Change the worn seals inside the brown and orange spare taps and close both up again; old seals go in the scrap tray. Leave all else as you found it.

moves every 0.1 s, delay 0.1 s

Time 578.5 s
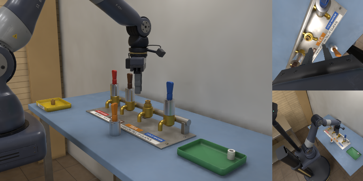C513 R508556487500600499489499401034e454447445

R518523513
R508521506
R502516501501501500482
R499509499
hold
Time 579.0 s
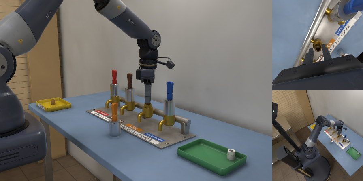C513 R513566491500600500488500401022e461455450

hold
hold
hold
R500490499500500500496
R498480500
R489478501
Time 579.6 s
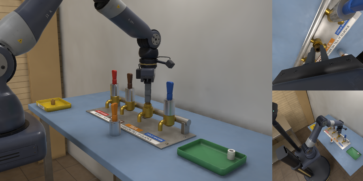C513 R512562491500600500488500401019e459453448

R477480503
R463484508
R450488512
R444493515
R442496517500499500500
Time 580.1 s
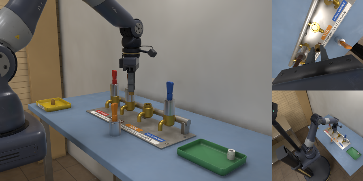C513 R491554497500600500488500401019e445444448

R442499519
R442501522
R443504523
R446505525
R446506527
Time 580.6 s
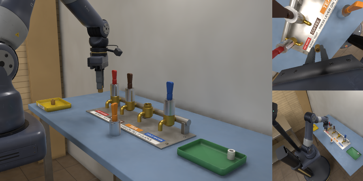C513 R459556509500600500489500401019e431441453

R446507528
R448508530
R449510532
R451511534
R452513535
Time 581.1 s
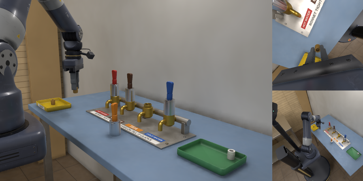C513 R430561527500600499489499401019e419446464

R454515537
R458517538501500500500
R462522538
R469525534
R480526524
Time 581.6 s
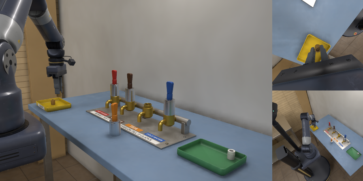C513 R407572547500600499489499401019e408462480

R490525513
R497523505
R500519501500500500515
R501510500500500500511
hold
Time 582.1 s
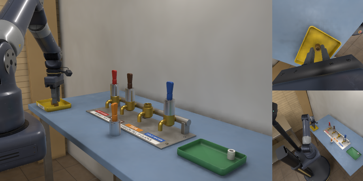C513 R405583551500600499489499401030e406470486

hold
hold
hold
R501487498
R503474496501501500504
R510466489
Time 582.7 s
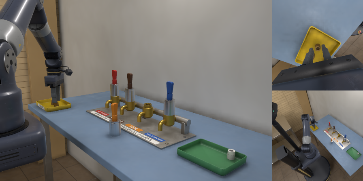C513 R405578551500600500488500401030e407467484

R519465480
R529467470
R537471462
R542477459499501500500
R544481458
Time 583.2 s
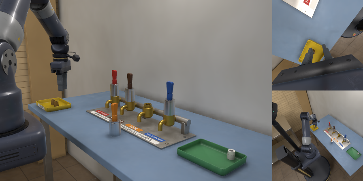C513 R422561534500600500487500401034e415449468

R545485457
R546487457500501500500
R547489457
R547491457499501500500
R548492458
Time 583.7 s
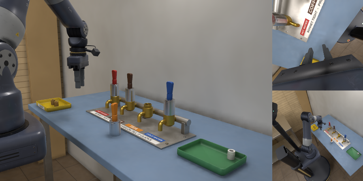C513 R447555511499600500486500401034e425439452

R548493459500501499500
R548495459500501499500
R549496458499501500500
R549497459499502500500
R549498460
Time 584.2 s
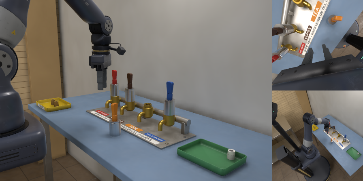C513 R474552488499600500484500401034e435436440

R550498460
R551499460500501499500
R551500461
R550501462499501500500
R550502462499501500500
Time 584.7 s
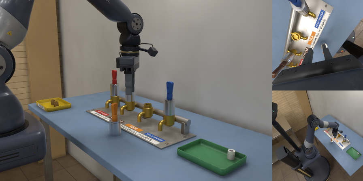C513 R501552467499600500482500402034e447438432

R552503461500501499500
R552504462500501499500
R552506463
R551507463499501500500
R551508463500502500500
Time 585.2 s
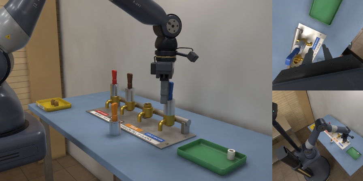C513 R530554446499600500480500402034e464447426

R552510464
R551513465500501499500
R550517466
R548521468
R542526472499501499500
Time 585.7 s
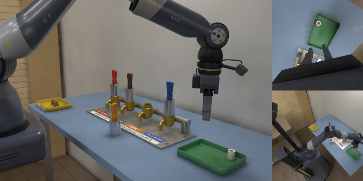C513 R558563427499600500478500402034e483465417

R535531477
R522529486
R509523495
R503513499
hold
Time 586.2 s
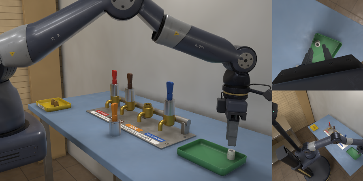C513 R569576420500600500478500403034e492481415

hold
hold
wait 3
R498500501
hold
R499499500
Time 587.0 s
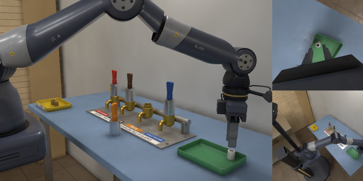C513 R568576420500600500478500403034e492481415

hold
hold
R501505499
R502512498
R501515498
R500512499
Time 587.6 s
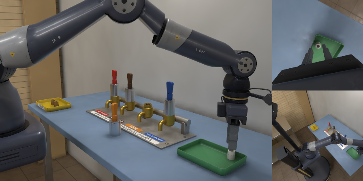C513 R569580419500600500478499403034e494484415

R499506499
R499501500
R499499500
R499499500500500500482
hold
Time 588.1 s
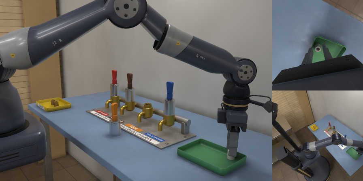C513 R569583419500600500478500403031e494485415

hold
hold
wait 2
R499489500500500500495
R498479500
R492473501
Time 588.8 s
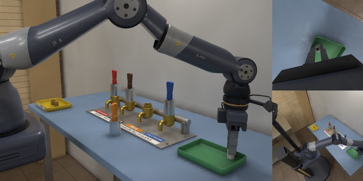C513 R569580419500600499478499403020e493483415

R483474502
R469472507500499500500
R456472512
R450474518500498500500
R449477523
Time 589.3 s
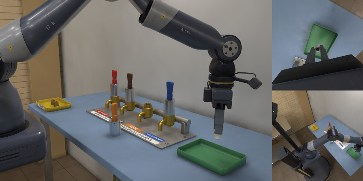C513 R554565423501600499479500402020e479460417

R450480528500498501500
R452482533500498501500
R455484539500498501500
R459485543501498501500
R464488547501497501500
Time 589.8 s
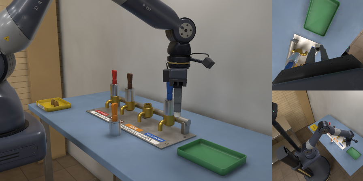C513 R528555442500600499482499402020e461445425

R469490550
R474492554500498500500
R480494556500498500500
R487499556500498500500
R491504555501498500500
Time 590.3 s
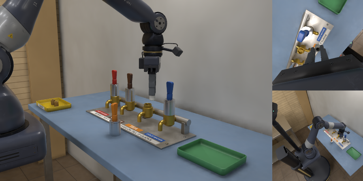C513 R514551471500600499487499401020e454444438

R496510547
R499514536
R501516520
R501516508
R500510501
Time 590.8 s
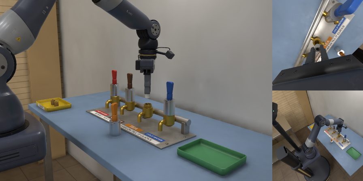C513 R512558491500600500488500401020e458452448

R500502499500499500500
hold
R500499499500500500500
R500500499
R500501498
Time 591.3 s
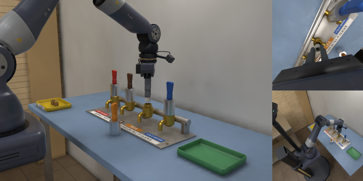C513 R513560491500600500489500401020e459452448

R500503497
R500504498
R499504499
R499504499
R499504499
